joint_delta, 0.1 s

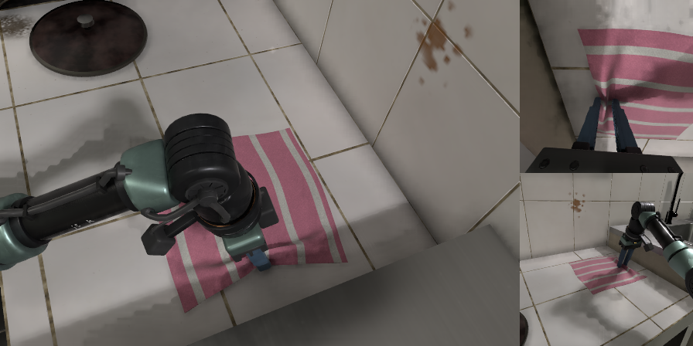R joints 25 45 -13 70 12 -97 -7, 623 -161 15, 29 -3 -96, 8 100 0, 21. Torso joints 526. Camera 487 -367 559, 28 49 -83, 92 -39 9

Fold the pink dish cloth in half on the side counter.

R500502501492502502499496
